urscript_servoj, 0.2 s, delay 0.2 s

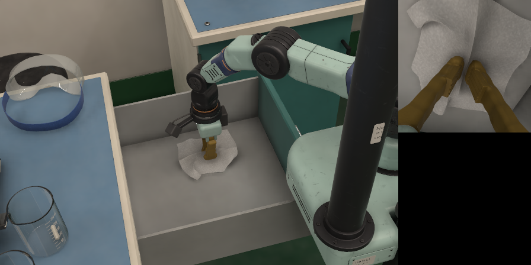R joints -42 77 57 0 46 -49, 346 259 14, 0 1 -100, 100 0 0, 5. Torso joints 580. Camera -449 408 889, 70 -11 -71, -23 -97 -7
servoj([-0.7316, 1.3442, 0.9933, 0.0078, 0.8020, -0.8474])
rq_move(243)
set_torso([0.580])

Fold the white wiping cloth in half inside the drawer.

servoj([-0.7327, 1.3514, 0.9890, 0.0067, 0.7989, -0.8457])
rq_move(255)
